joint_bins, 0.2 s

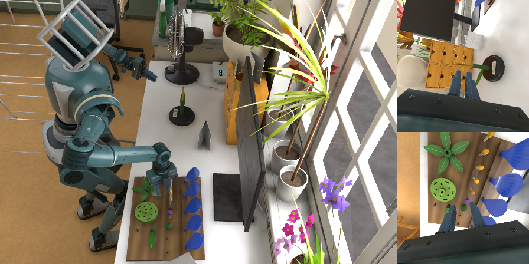R joints 51 127 -72 130 -87 66 -85, 195 -501 885, 0 -9 -100, 100 3 0, 32. L joints 44 75 -67 136 -142 8 -61, 401 109 945, 54 -80 -24, -14 20 -97, 11. Torso joints 329. Base. Camera -127 -1315 2111, 35 61 -71, 89 -44 6

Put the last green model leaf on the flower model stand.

131 141 109 116 137 116 124 74 128 128 128 128 128 128 128 26 128 128 128 128
